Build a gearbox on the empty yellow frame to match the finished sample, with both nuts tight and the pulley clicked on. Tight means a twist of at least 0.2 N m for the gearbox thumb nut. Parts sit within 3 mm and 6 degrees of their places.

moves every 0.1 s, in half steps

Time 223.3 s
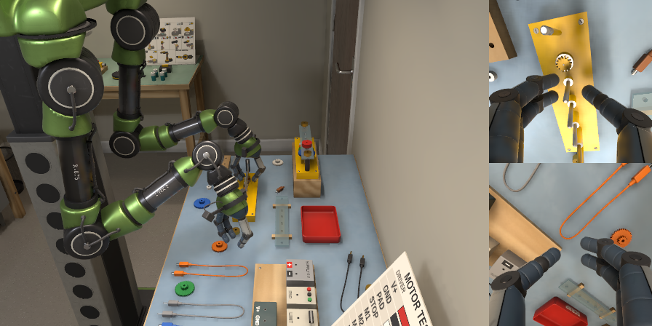C531 R488681463500600500427500569024t500479646i512520646m488520646e400659449 L496694558495600504594506467027t500523645i512478647m488478647e398657564

L498482499
L498462499
L502432501
L506416507498502499500
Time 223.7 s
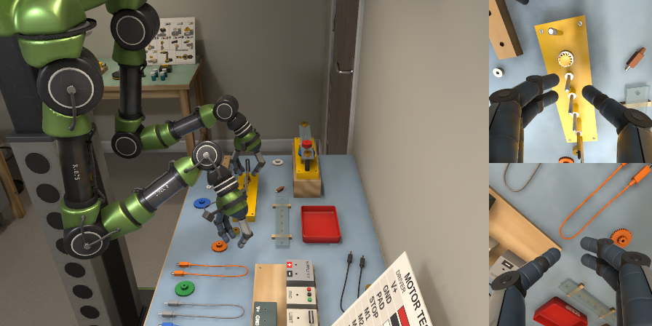C531 R488681463500600500427500569024t500479646i512520646m488520646e400659449 L496687558495600504594506467027t500523645i512478647m488478647e399657564

L517424530498508499500
L531442553498516499500
L542466573498524499500
L547480582498528499500
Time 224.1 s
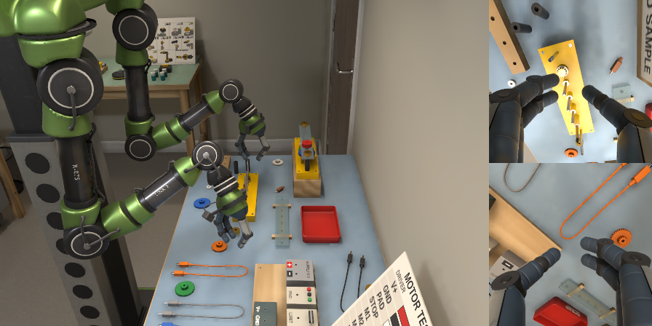C531 R488681463500600500427500569024t500479646i512520646m488520646e400659449 L502678567496600503590504457027t500523645i512478647m488478647e409659562

L549488586498530499500
L549494587498530499500
L548502589498532499500
L548508589499534497500
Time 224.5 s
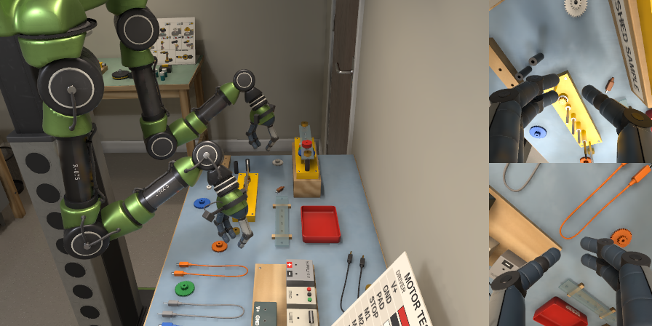C531 R488681463500600500427500569024t500479646i512520646m488520646e400659449 L510677583497600502581503441027t500523645i512478647m488478647e424660565

L547516587499536497500
L545524581499538497500
L542532578500538500500
L540542573500536500500
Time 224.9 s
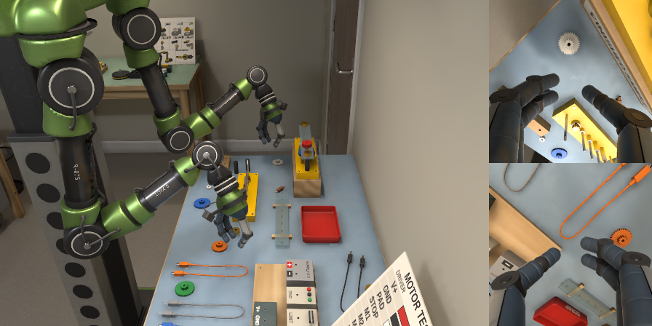C531 R488681463500600500427500569024t500479646i512520646m488520646e400659449 L519682597498600501565502424027t500523645i512478647m488478647e436659571

L536558558501530498500
L529572539499522497500
L520576520
L511568509
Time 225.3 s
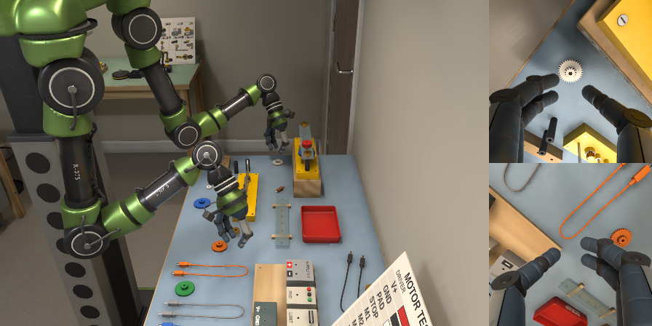C531 R488681463500600500427500569024t500479646i512520646m488520646e400659448 L523693604499600501556501417027t500523645i512478647m488478647e442657576

L506554501499502497500
L503540499
L501522498
hold
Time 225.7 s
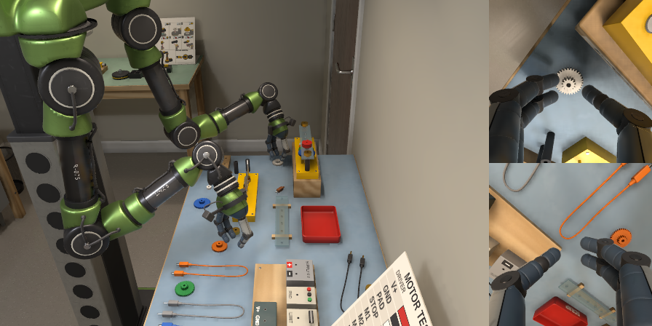C531 R488681463500600500427500569024t500479646i512520646m488520646e400659448 L525701604500600500555500416027t500523645i512478647m488478647e441657575

hold
hold
L498504499t500497500i500503500m500503500
L499510497i500503499m500502499
L498512499i500502500m500502500
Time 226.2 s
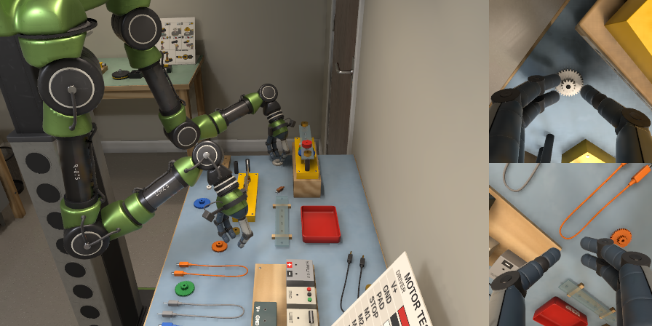C531 R488681463500600500427500569024t500479646i512520646m488520646e400659449 L525702604500600500555500417023t500520645i512480647m488480646e441657575

L498512499t500498499i500503499m500502499
L498510499t500500501i500501500m500501500
L499508497
L499504497t500501501m500500501
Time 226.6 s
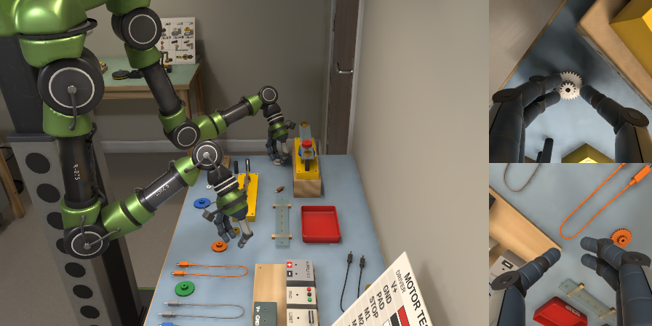C531 R488681463500600500427500569024t500479646i512520646m488520646e400659449 L525704604500600500555500417022t500520646i512482646m488481646e441657575

Li500499500
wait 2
Lt500494500i500504500m500505500
hold
Lt500494500m500506500
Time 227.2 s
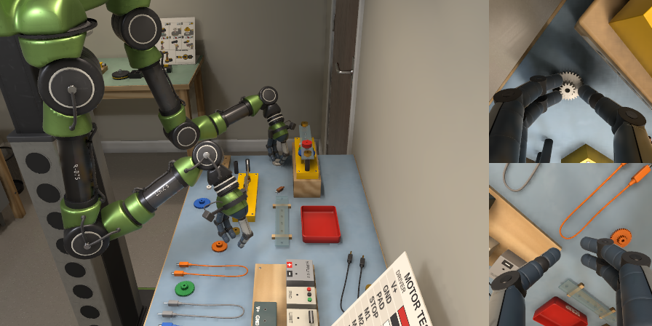C531 R488681463500600500427500569024t500479646i512520646m488520646e400659449 L525704604500600500555500417016t500516646i512483646m488484647e441657575

Lt500494500i500505500m500506500
Lt500494500m500506500
Lt500500499i500505500m500506499
Lt500501499i500502500m500501499
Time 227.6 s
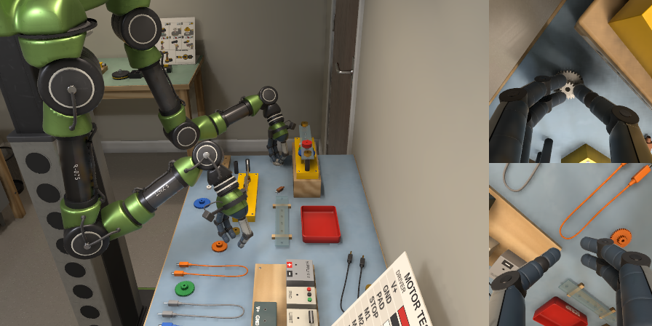C531 R488681463500600500427500569024t500479646i512520646m488520646e400659449 L525704604500600500555500417007t500512646i512487647m488488647e441657575

Lt500494498i500502499m500504498
Lt500488496i500504498m500505498
Lt500486495i500506497m500508497
Li500508497m500509497
